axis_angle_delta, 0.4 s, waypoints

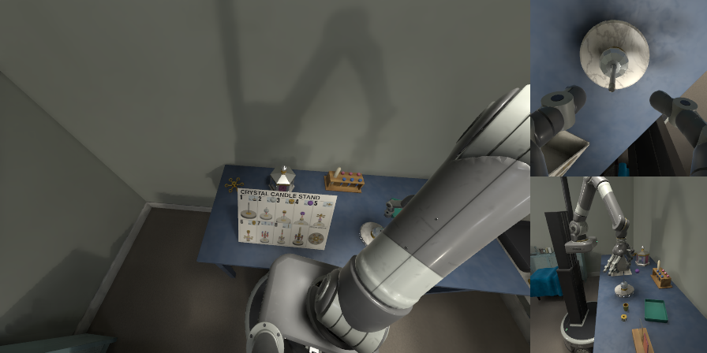R 425 -284 200, 1 -1 -100, -74 -67 0, 65, tips 0 -45 175, 30 124 157, 0 43 178, -30 122 160. Base. Camera 10 177 905, 58 15 -80, 26 -97 0

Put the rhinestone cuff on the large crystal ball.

position: 0.7 -13.9 -5.1; rotation: 0.58 0.81 -0.08 0.5; gripper: 6.6; thumb: 0.0 0.0 0.0; index: 0.0 0.0 0.0; middle: 0.0 0.0 0.0; ring: 0.0 0.4 -0.4
base: 0.0 0.0 0.0
